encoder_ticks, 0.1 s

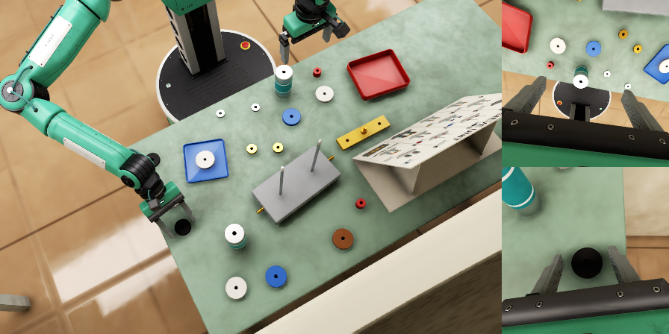R joints 58 67 -69 98 -124 44 -149, 692 -425 28, 66 10 -74, 15 -99 0, 66. L joints 101 24 -73 95 -78 110 -105, 549 62 324, 0 0 -100, 0 -100 0, 110. Torso joints 507. Base. Camera 1042 -342 1155, -33 15 -93, 51 86 -5
2704,2806,1258,3161,634,2548,357,66,3196,2316,1219,3128,1165,3302,855,110,507,0,0,2048

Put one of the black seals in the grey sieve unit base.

2699,2802,1256,3155,629,2541,358,66,3196,2316,1219,3128,1165,3302,855,110,507,0,0,2048
